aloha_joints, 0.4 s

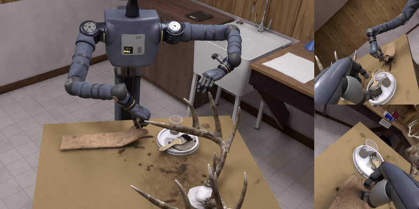R joints 59 17 -50 80 77 -81 -39, 565 -7 1003, 0 0 -100, 7 100 0, 1, tips 15 30 124, 18 48 124, 7 45 63, -10 43 56, -22 41 51. L joints 65 91 -68 111 146 -46 -67, 459 300 1122, 22 -41 -88, -42 78 -47, 16, tips 15 -25 124, 15 -69 125, 6 -43 74, -10 -40 66, -21 -39 59. Torso joints 758. Camera 1939 -231 2068, -81 17 -56, 17 98 6
[1.137, 1.583, -1.179, 1.934, 2.545, -0.800, -1.169, 0.17, 0.015, -0.025, 0.124, 0.015, -0.069, 0.125, 0.006, -0.043, 0.074, -0.010, -0.040, 0.066, -0.021, -0.039, 0.059, 1.026, 0.302, -0.866, 1.388, 1.339, -1.416, -0.686, 0.01, 0.015, 0.030, 0.124, 0.018, 0.048, 0.124, 0.007, 0.045, 0.063, -0.010, 0.043, 0.056, -0.022, 0.041, 0.051, 0.758]

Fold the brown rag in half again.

[1.138, 1.584, -1.178, 1.938, 2.541, -0.798, -1.163, 0.16, 0.015, -0.025, 0.124, 0.015, -0.069, 0.125, 0.006, -0.044, 0.074, -0.010, -0.040, 0.066, -0.021, -0.039, 0.059, 1.026, 0.369, -0.815, 1.431, 1.396, -1.451, -0.704, 0.00, 0.017, 0.048, 0.119, 0.020, 0.032, 0.117, 0.007, 0.045, 0.063, -0.010, 0.043, 0.056, -0.021, 0.041, 0.051, 0.758]
